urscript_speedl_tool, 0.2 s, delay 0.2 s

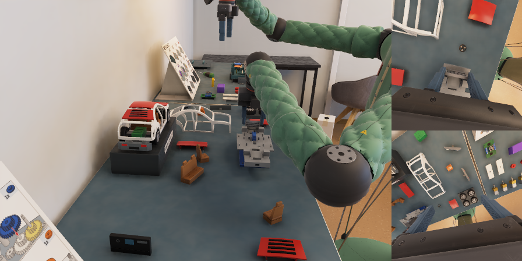R 121 149 1379, 0 100 0, 32 0 95, 110. L 202 403 1085, 3 97 25, 100 0 -9, 51. Camera 1336, 0 38 93, 100 -1 0

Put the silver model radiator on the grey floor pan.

speedl(in_tool([-0.002, 0.000, -0.001, 0.00, 0.00, 0.00]), a=5) # right
rq_move(0) # right
speedl(in_tool([-0.004, 0.001, 0.016, 0.00, 0.00, 0.00]), a=5) # left
rq_move(160) # left
